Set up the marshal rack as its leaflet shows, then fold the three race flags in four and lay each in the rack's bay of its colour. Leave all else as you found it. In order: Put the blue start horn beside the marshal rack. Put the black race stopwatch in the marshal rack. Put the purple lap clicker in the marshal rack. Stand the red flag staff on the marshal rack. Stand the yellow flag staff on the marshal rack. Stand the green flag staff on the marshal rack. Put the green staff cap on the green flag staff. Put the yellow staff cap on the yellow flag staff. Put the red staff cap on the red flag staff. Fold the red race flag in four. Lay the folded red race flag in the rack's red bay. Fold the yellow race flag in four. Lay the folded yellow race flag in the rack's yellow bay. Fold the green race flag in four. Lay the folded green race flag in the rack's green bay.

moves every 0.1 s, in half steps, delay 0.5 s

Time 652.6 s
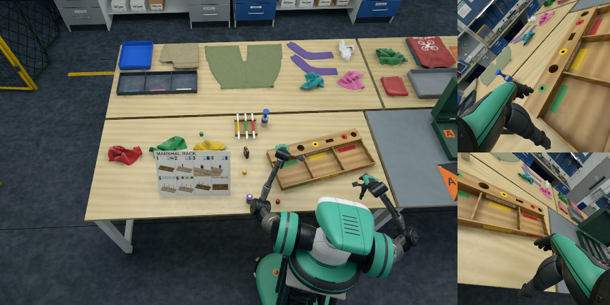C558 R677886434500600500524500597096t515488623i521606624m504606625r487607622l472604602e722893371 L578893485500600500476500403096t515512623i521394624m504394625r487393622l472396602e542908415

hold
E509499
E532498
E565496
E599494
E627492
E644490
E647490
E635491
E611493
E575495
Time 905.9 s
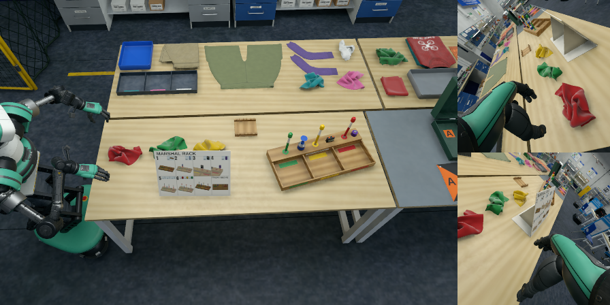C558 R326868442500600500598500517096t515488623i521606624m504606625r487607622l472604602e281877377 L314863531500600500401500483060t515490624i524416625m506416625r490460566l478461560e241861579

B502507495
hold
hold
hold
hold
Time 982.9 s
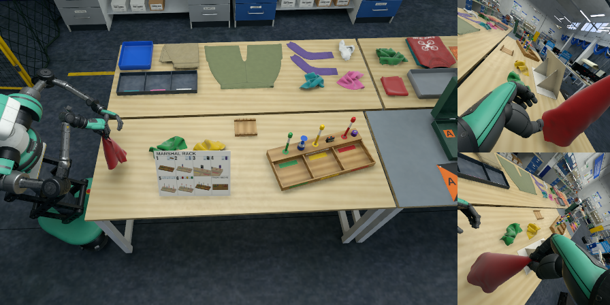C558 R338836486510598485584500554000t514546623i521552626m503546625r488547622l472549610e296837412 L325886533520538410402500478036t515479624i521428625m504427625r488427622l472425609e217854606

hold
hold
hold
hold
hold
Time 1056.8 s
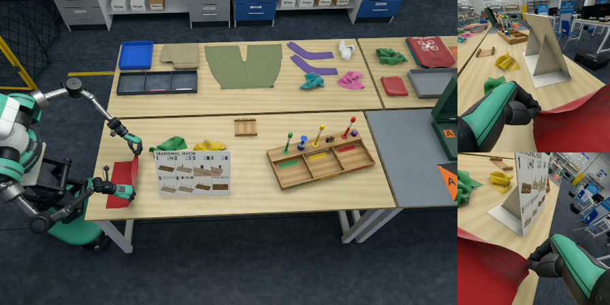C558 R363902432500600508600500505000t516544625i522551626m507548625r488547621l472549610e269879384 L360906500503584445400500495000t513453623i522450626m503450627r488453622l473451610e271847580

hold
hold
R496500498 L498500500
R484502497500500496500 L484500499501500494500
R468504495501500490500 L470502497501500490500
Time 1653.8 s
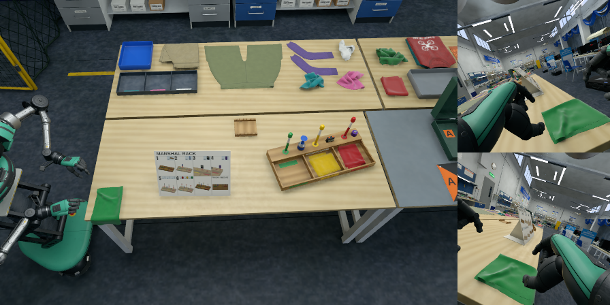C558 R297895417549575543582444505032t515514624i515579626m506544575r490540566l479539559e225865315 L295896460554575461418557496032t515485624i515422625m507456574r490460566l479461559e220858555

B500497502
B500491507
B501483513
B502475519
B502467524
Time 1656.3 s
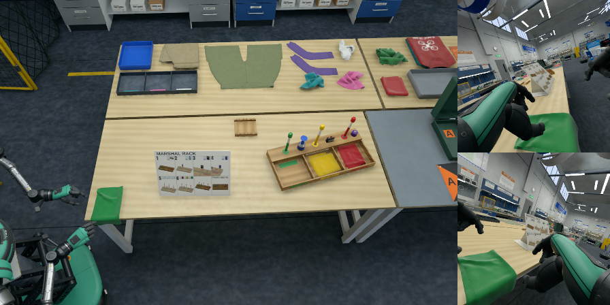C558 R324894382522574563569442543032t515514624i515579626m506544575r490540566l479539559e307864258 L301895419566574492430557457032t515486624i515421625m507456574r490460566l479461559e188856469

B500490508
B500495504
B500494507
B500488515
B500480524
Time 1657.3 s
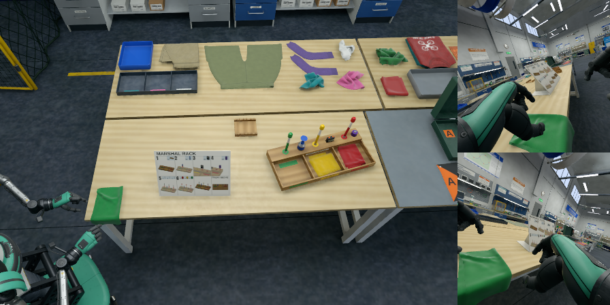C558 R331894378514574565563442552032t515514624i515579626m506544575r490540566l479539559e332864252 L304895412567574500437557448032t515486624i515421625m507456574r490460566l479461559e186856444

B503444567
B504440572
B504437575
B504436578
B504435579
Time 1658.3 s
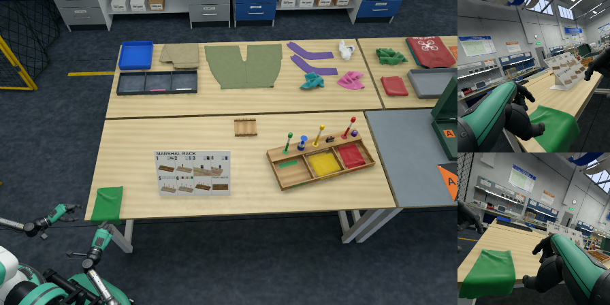C558 R341894381485574566536442573032t515514624i515579626m506544575r490540566l479539559e391864266 L302895401561574528464557427032t515486624i515421625m507456574r490460566l479461559e180856385

B503446565
B503451559
B502457552
B502463545
B501469538
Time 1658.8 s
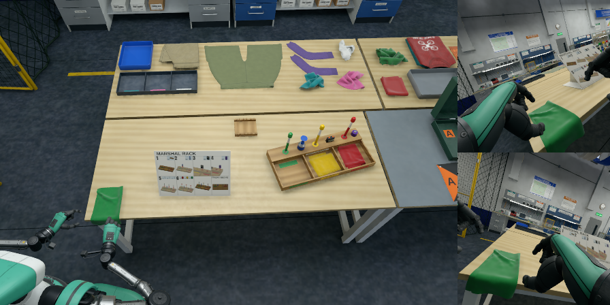C558 R346894386468574559516442580032t515514624i515579626m506544575r490540566l479539559e425864288 L303895394551574543484557420032t515486624i515421625m507456574r490460566l479461559e190856346

B500476529
B500483520
B500491511
hold
hold
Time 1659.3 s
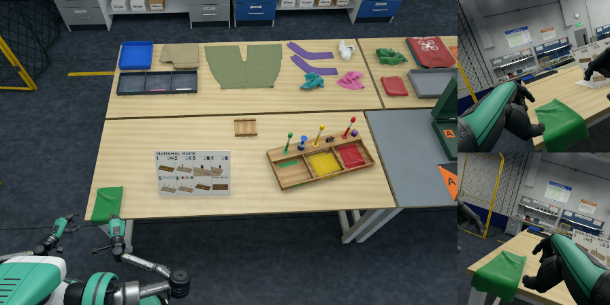C558 R348894390458574552500442582032t515514624i515579626m506544575r490540566l479539559e445864310 L305895390542574552500557418032t515486624i515421625m507456574r490460566l479461559e204856320

hold
hold
hold
hold
hold
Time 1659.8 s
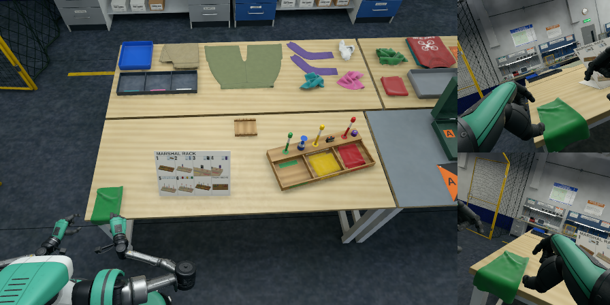C558 R349894391455574550496442582032t515514624i515579626m506544575r490540566l479539559e451864318 L305895389540574554504557418032t515486624i515421625m507456574r490460566l479461559e209856312

hold
R496516498512500501500t500498500i500502500 L504516496512500501500t500502500i500497500
R492534494524500501500 L508534494524500501500
R491548489528500501500t500496500i500504500 L513546491530500502500t500504500i500496500
R489546489530500502500t500498500i500502500 L512544493530500502500t500502500i500498500
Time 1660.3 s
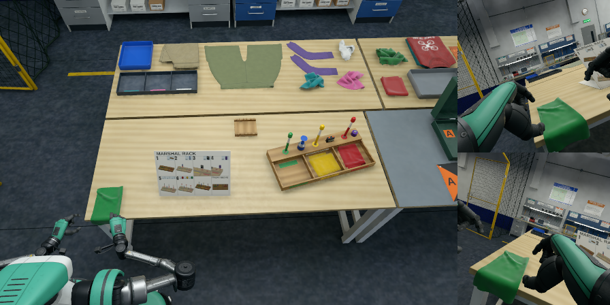C558 R348894391455574550496442582032t515514624i515579626m506544575r490540566l479539559e451864318 L305895389540574554504557418032t515486624i515421625m507456574r490460566l479461559e209856313

R489546489530500502500t500496500i499504500 L513544491530500502500t500504500i500496500
R488546491530500502500t500498500 L511546491530500502500t500502500i500498500
R490548491530500502500t500496500i500504500 L511546491530500502500t500504500i500496500
R490546491530500502500 L508546492530500502500t500502500i500499500
R490546491530500502500t500496500i500504500 L508546494530500502500t500504500i500496500e531540516
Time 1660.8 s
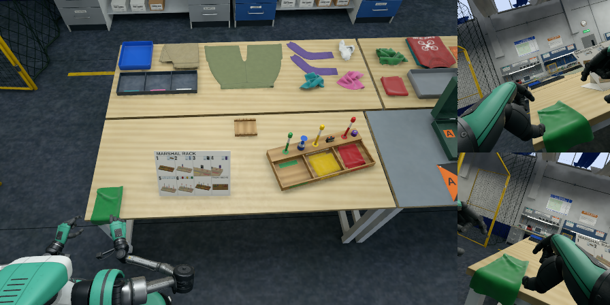C558 R347901390455566561496431572036t515511624i515582626m506544575r490540566l479539559e449870316 L307901389539566565503569428037t515489624i515418625m507456574r490460566l479461559e211862313

R490544493530500502500 L508546494530500502500t500502500i500498500
R492540500528500501500t500497500 L508540500526502501500t500503500i500497500
R494536504524500501500i500502500 L506536504522500501500
R496532508520500501500t500498500 L504532508520500501500t500502500i500498500
R495532510520500501500 L504532508520500501500t500502500i500498500
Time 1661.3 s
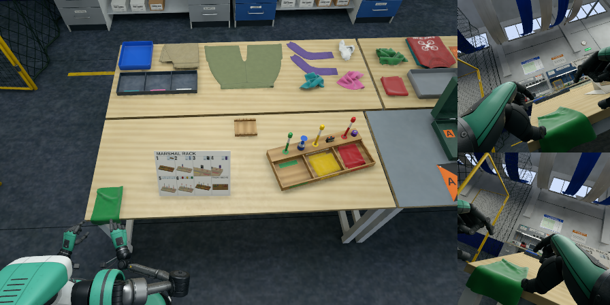C558 R344912389454547575497414552043t515507624i515587626m506544575r490540566l479539559e443881313 L309912387538547580502586448043t515493624i515414625m507456574r490460566l479461559e217874314

R495532512520500501500 L501532510522500501500
R495532512522500501500t500499500i500501500 L503532510522500501500t500502500
R497532512520500501500t500499500 L501534510520500501500i500499500
R497532510520500501500t500498500i500501500 L501532510520500501500
R498532508520500501500 L501532510520500501500i500499500
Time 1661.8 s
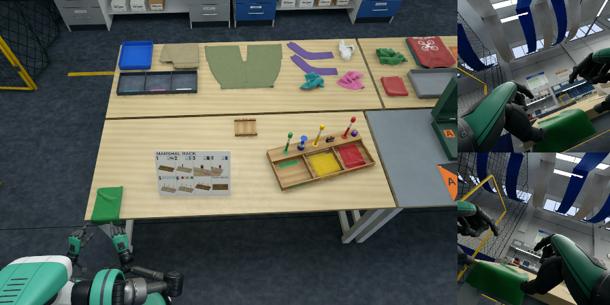C558 R343921389454529584498405532048t515504624i515590626m506544575r490540566l479539559e435890314 L311921388538529588501595468048t515496624i515410625m507456574r490460566l479461559e225882318

R496532508522500501500i500501500 L503532510520500501500t500501500i500499500
R497534512520500501500 L501534510520500501500i500499500
R497534514520500501500t500499500i500502500 L501534512520500501500t500502500i500498500
R497534514520500501500 L501534512520498501500i500499500
R495530512520500501500 L503532510520498501500
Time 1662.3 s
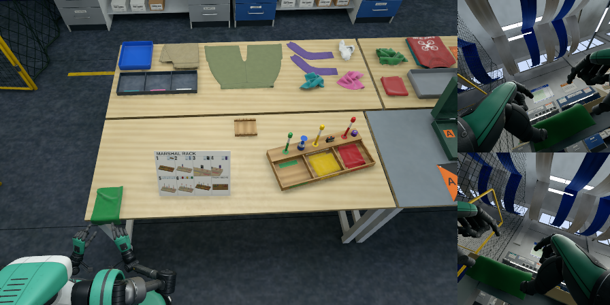C558 R342929392454512588499401513050t515502624i515591626m506544575r490540566l479539559e425896317 L311929391538512592501599487051t515498624i515409625m507456574r490460566l479461559e235890320

R498520508 L502520506
R500508504504502498500 L500508504504500500500
R500500500
hold
hold
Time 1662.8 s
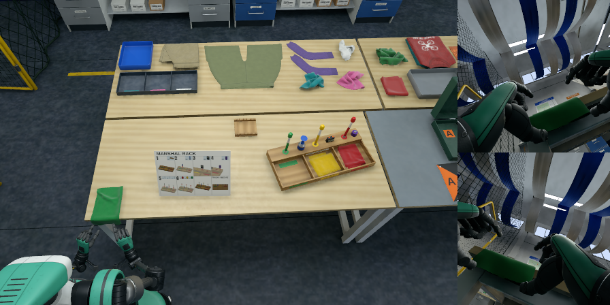C558 R341936395453495588501400495053t515501624i515593626m506544575r490540566l479539559e410902322 L312937394538496592500600505053t515500624i515407625m507456574r490460566l479461559e249897323

R501500514 L499500514
R501502528 L498500530
R498500536 L498498540
R498500538 L500500538
R498500538 L498500538
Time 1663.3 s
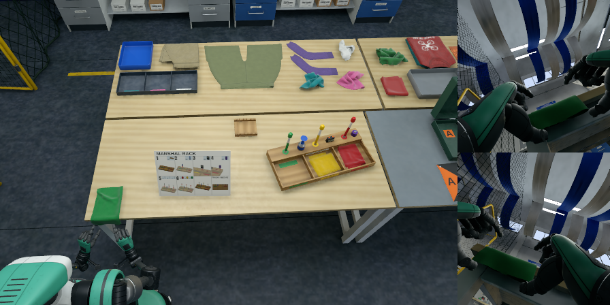C558 R341938396454492588500400491053t515501624i515594626m506544575r490540566l479539559e404903323 L312939394538492592500600509053t515500624i515407625m507456574r490460566l479461559e255899323

R498500536t500501500i500499500 L498498534t500498500i500501500
R499496522500500500500t500504500m500500499 L499492522
R499490510t500508501i500494501m500500497r500500498l500500498 L500488508t500497500i500503500
R500488502t500501500i500497500m499500500r500500501l500500501 L500486502t500495501i500505501
R502488498t500503500m499500500r500501500l501500500 L500486500t500497500i500502500
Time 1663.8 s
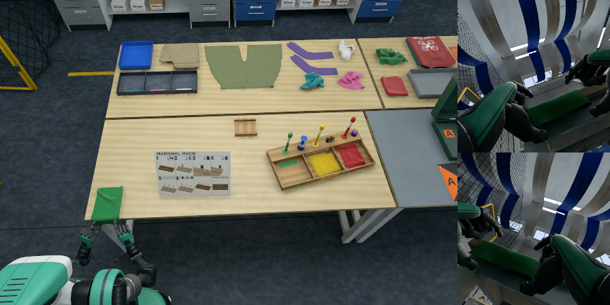C558 R341938403454492588500400491053t515501624i515594626m506544575r490540566l479539559e400903326 L311939402538492592500600509053t515500624i515407625m507456574r490460566l479461559e259899325

R500490492t500499499i500503499m500500502r500500501l500500501 L500492492t500497500i500502500
R501496486t500503500i500498500 L501498486t500494500i500506500m500500498r500500498l500500498
R501500484t500503500i500497500 L501502482t500498500i500503500m499500500r500500501l500501500
R501500482t500505500i500494500 L501500482t500498500i500502500r500500501
R501498482t500504500i500497500 L501498482t501494500i501506500m500500499r500500499l500500499
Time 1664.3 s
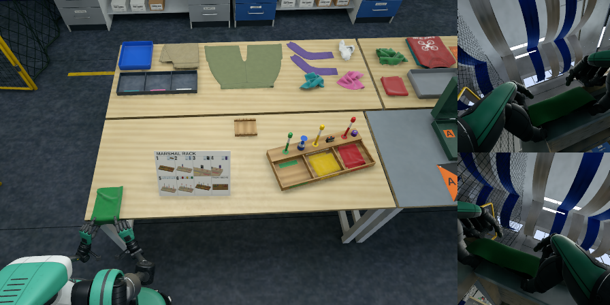C558 R340937407453492588500400491046t515505625i515589626m506544573r490540566l479539559e398902329 L311936406538492592500600508047t515496625i515411626m507456574r490460566l479461559e260899327

R501496482t500504500i500495500 L501496484t500497500i500504500m500500501r500499500l500500501
R501496482t500504500 L501494484t500497500i500504500
R501496484i500494500 L501494484t500497500i500505500m500500501r500500501
R501494486t500503500 L499494486i500505500
R499492486t500505500i500494500 L501492486t500495500i500505500
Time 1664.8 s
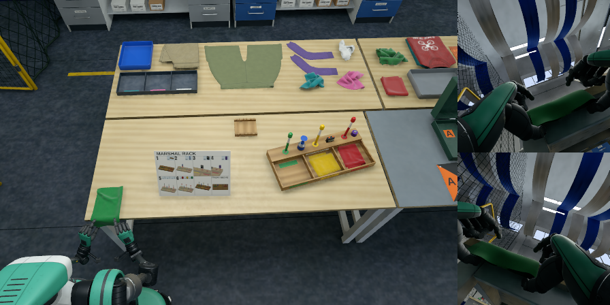C558 R340936404454492588500400491040t515509624i515586626m506544575r490540566l479539560e401902327 L311936402538492592500600508041t515491625i515415626m506456574r490460566l479462559e257898326

R501490486t500508500i500495500 L501492486i500505500
R501492488t500504500i500494500 L501492488t500496500i500505500
R500494492t500503500i500495500 L500494492t500496500
Lt500496500
Rt501506499i501493498m500500498r500500499l500500499 Li500504499l500499499
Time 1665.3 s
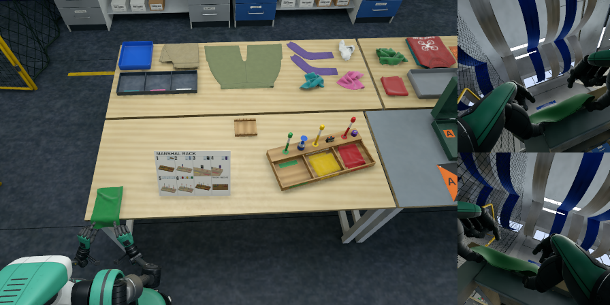C558 R341935400454492588500400491032t515514624i515579626m506544575r490540566l479539560e405902325 L311935399538492592500600508031t515486625i515423626m506456574r490460566l478461560e253898325

Rt500499500i500498500m500500499r500500501l501500500 Lt500494499i500509499m500500498r500500498l501499498
Rt500503499i500495499r500500499 Lt500498500i499500500m500500501r500500501l501500500
Rt500498500i500502500m500500501r500500501l500500501 Lm500500501r500500501
Rt500501500i500502500 Li500495500r500500501l500500501
Li500498500
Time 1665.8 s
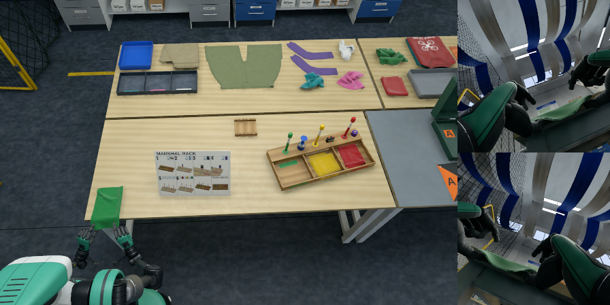C558 R341933398454492588500400491023t515520624i515572626m506544575r490540566l479539560e408901324 L312933396538492592500600508023t515480625i515428626m506456574r490460566l478461560e250897324

hold
Rt500502500i500498500 Lt500496500i500502500
R500498498t500501500i500499500r500500499 Lt500496499
R500498496t500505499i500494499m500500498r500500498l500500498 L500500498t500492499i500507499m500500497r500500498l500500498
Rt500503500i500496500m499500500r500500499l501500500 L500500496t500496500i500504500m500500499r500500499l500501500
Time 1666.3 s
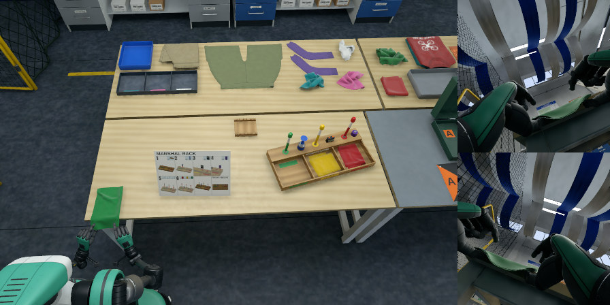C558 R341933398454492588500400491020t515522624i515571625m506544574r490540566l479539560e408902324 L312933396538492592500600508020t515477625i515429625m506456575r490460566l479461560e251897324

R500498496t500506500i500494500m500500501 L500498496t500497500i500506500m500500501r500500501l500500501
R500498496t500506501i500494501m500500501r500500501l500500501 L500498496t500498500m500500502r500500501l500500501
R500498496t500503500i500497499r500501500l500500499 L500498496t500497500i500504500
Rt500499500i500499500r500500501l499500500 Lt500497500i500504500
Rt499503500i500497500l501500500 Lt500497500i500504500
Ri500498501l500500501 Li500503499
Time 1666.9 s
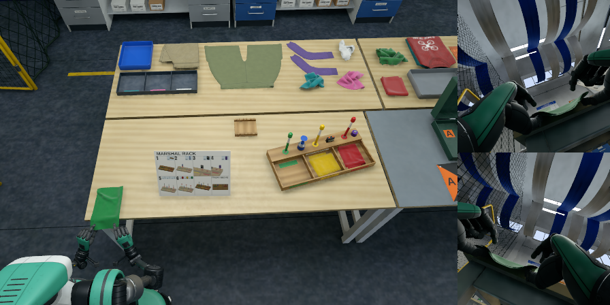C558 R341933397454492588500400491014t515526624i516567625m506543573r490540565l479539559e409901324 L312933396538492592500600508011t515471624i515434625m506457573r490460565l479461559e251897324

Ri500496500 Lt500494498i501507498m500500497r500500498l500500498
Rt500504500i500494500 Lt499497500i500504500m499500500r499500500l501500500
Rt500504500 Lt500497500i500501501m500500501r500500501
Rt500504500i500494500 Lt500499501i500501501r500500501l500500501
Rt500504500i501494499 Lt500497501i500503501
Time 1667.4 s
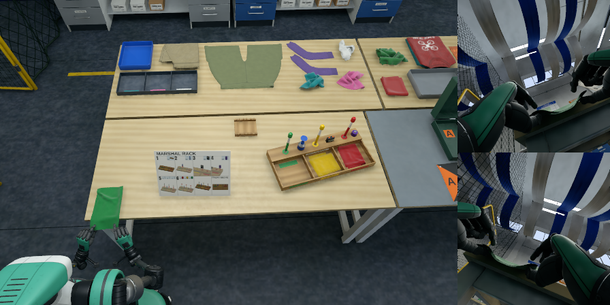C558 R341933397454492588500400491007t515531624i516562626m506543574r490540566l479539560e409901323 L312933395538492592500600508004t515467624i516440625m506457574r490460566l479461560e250897324

Rt500504500i501494499 Lt500497500i501504500
Rt500504500i501495499 Lt500496500i501506499
Rt500505500i501495499 Lt500495500i501507498
Rt500507499i501494498
Rt500508499 Lt500493499
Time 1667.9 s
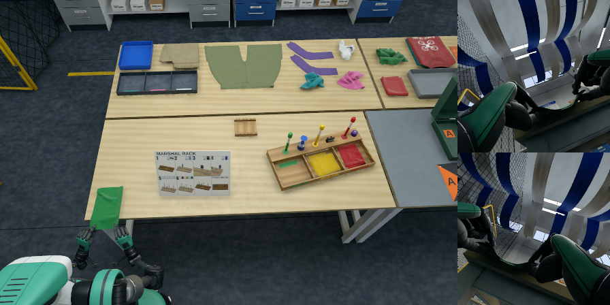C558 R341933397454492588500400491000t515537624i516555626m506543574r490540566l479539560e409901324 L312933395538492592500600508000t515463624i516444625m506457575r490460566l479461560e250897324

Rt501507498r500500499l500500499 Lt500493498m500500499
Rt501511496i502489496m500500497r500500497l501500497 Lt501489496i502510497m500500497r500500498l500500498
Rt501513495i502486495 Lt501486495i502513495r500500497l501500497
Rm500500497r500500497l501501497 Lm500500497r500500497
Rm500500497r500500497l501500497 Lm500500497r500500497l501499497
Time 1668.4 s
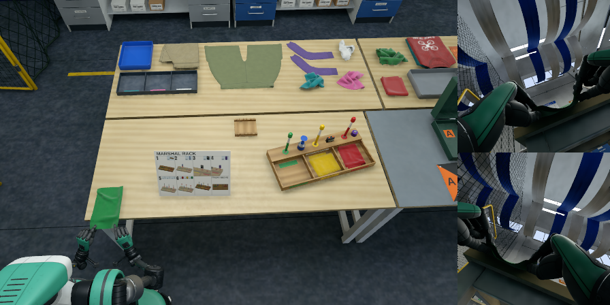C558 R341933397454492588500400491000t515538626i517553626m506543574r490540566l479539560e409901324 L312933395538492592500600508000t515462626i516447626m506457575r490460566l479461560e250897324

Rm500500497r500500497 Lm500500497r500500497
Rm500500497r500500497l500500498 Lm500500497r500500497l500500498
Rm500500497r500500497l500500498 Lm500500497r500500497l500500498
Rm500500497l500500498 Lm500500497l500500498
Rm500500497r500501497l500501498 Lm500500497r500499497l500499498
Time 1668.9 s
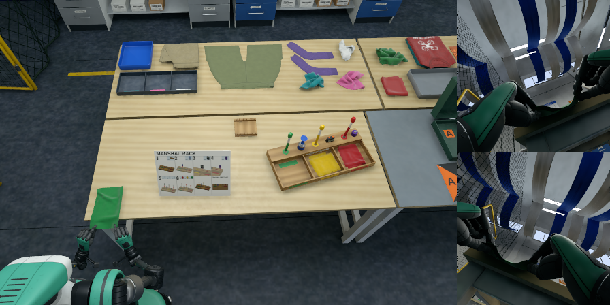C558 R341933397454492588500400491000t515538625i516553626m506543571r490540563l479539557e409901324 L312933395538492592500600508000t515461625i516446626m506456571r490460563l479461557e250897324

Rm500500497 Lm500500497l500499498
Rm500501498l500501499 Lm500500497
Rm500501498r500501499l500501499 Lm500499498r500499499l500499499
Ll500499499
Rr499501499l500501499 Lm500499499r500499499
Rr499501499 Lr499499499
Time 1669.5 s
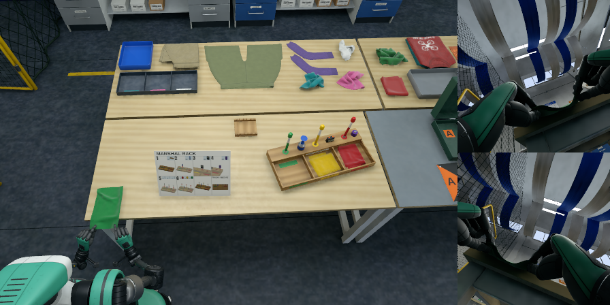C558 R341933397454492588500400491000t515538625i516553626m506544566r490540558l479539553e409901324 L312933395538492592500600508000t515461625i516446626m506456566r490460559l479460553e250897324

hold
Rr500502499 Lr500499499
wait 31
R500484502488500499500 L500484502490500499500e470482504
R500466504478500499500 L500466504478500499500
R502456504472500499500 L498456506472500499500
R500458504472500499500 L500458504472500499500
R500458506472500499500 L498458506472500499500
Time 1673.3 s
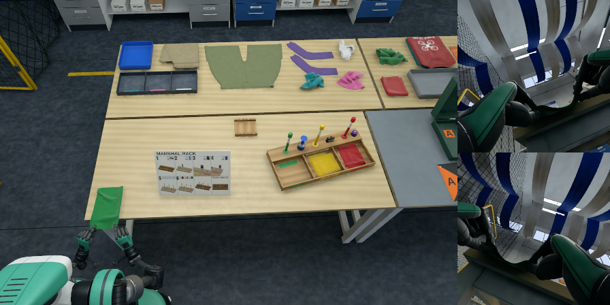C558 R341933397454492588500400491000t515538625i516553626m506545563r490543556l478542551e409901324 L312933395538492592500600508000t515461625i516446626m506455563r490457556l478458551e250897324

R500460506472500499500 L498458506472500499500
R502458508472500499500 L498458506472500499500
R500458506472500501500 L500458506472500499500
R502452508472500501500 L500456508472500499500
R502452508472500499500e536468498 L497452510472500499500
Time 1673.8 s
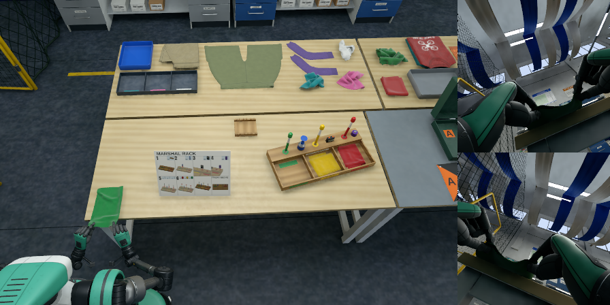C558 R341925398454510588499401511000t515538625i516553626m506545563r490543556l478542551e421897321 L312926397538510592501599489000t515461625i516446626m506455563r490457556l478458551e238890324

R501450510470500498500 L497450510472500499500
R499450510470500498500 L499450510470500498500
R499452510470500498500 L499450510470500498500e472458501
R501450510472500499500 L497450510470502498500
R499450512472500499500 L497450512472500499500
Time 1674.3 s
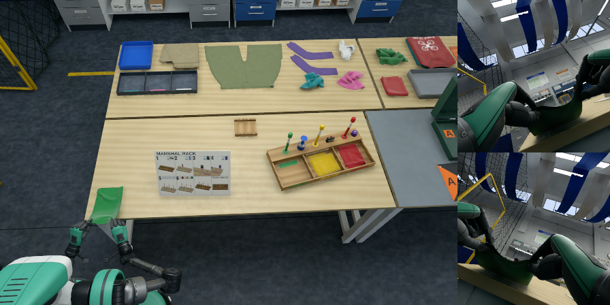C558 R341915400454532583499407535000t515539625i516553626m506545563r490543556l478542551e432890318 L311916398538533587502593464000t515461625i516446626m506455563r490457556l478458551e227882321

R497452514470500498500 L499450512470500498500
R497454512470500498500 L499450512470500498500
R501452512470500498500 L497450512470500498500
R503454510472500499500 L497452512472500499500
R501454510472500499500 L499454512474500499500
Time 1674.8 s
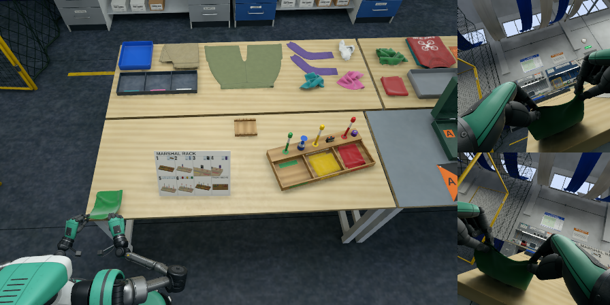C558 R341904402454553572497419558000t515539625i516553626m506545563r490543556l478542551e439883319 L311904401539553575503581441000t515461625i516446626m506455563r490457556l478458551e219872320

R501456512472500499500e506460536 L501456512474500499500
R499456512474500499500e502458536 L501456512474500499500e497458520
R501458512474500499500e500462534 L499458512474500499500e499456520
R499454512474500499500 L499456512474500499500
R499456510472500499500 L499458510472500499500
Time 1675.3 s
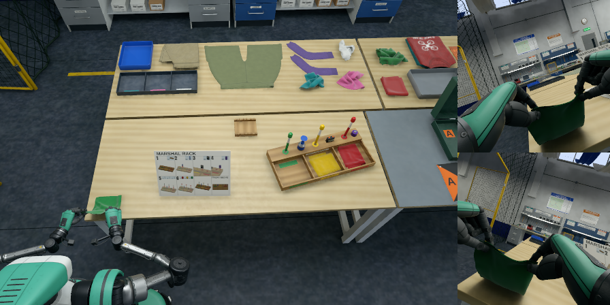C558 R341893404455569556496436576000t515539625i516553626m506545563r490543556l478542551e442875325 L311892403540570560504564423000t514461625i516447626m506455563r490457556l478458551e215862322

R499454510474500499500 L499454512474500499500
R501456512474500499500 L499456512474500499500
R499456510474500499500 L499456510474500499500
R500454502476500499500 L498454502476500499500
R500454494480500499500 L498454492480500499500
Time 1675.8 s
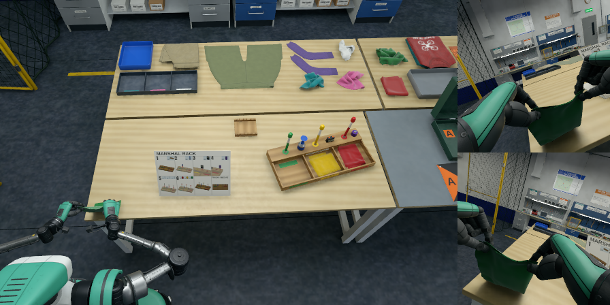C558 R341882407456581539496455589000t515539625i516553626m506545563r490543556l478542551e442866333 L311882405541581543505545411000t514461625i516447626m506455563r490457556l478458551e214853326

R501454490482500499500 L501454486482500499500
R499454488482500499500e491470522 L501454486482500501500
R499454488482500499500 L501454490480500501500e507468512
R499456488482500499500 L499456490482500499500e506468508
R501462480486498499500 L501460480486500499500
